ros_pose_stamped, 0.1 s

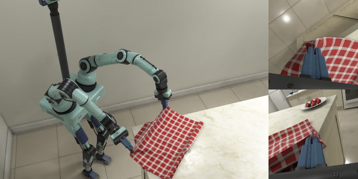R 565 -255 970, 93 -31 -21, -35 -92 -17, 2. L 591 128 970, 19 0 -98, 98 2 19, 2. Camera 1092 -1016 2235, -40 63 -67, 86 50 -4
right_pose: {position: {x: 0.5654, y: -0.2546, z: 0.9705}, orientation: {x: 0.754, y: -0.190, z: 0.627, w: 0.047}}
right_gripper: {position: 0.0024}
left_pose: {position: {x: 0.5914, y: 0.1276, z: 0.9700}, orientation: {x: 0.696, y: 0.712, z: 0.064, w: 0.068}}
left_gripper: {position: 0.0022}

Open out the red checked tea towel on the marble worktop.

right_pose: {position: {x: 0.5521, y: -0.2552, z: 0.9548}, orientation: {x: 0.720, y: -0.185, z: 0.667, w: 0.050}}
right_gripper: {position: 0.0004}
left_pose: {position: {x: 0.5795, y: 0.1291, z: 0.9581}, orientation: {x: 0.700, y: 0.711, z: 0.042, w: 0.041}}
left_gripper: {position: 0.0004}
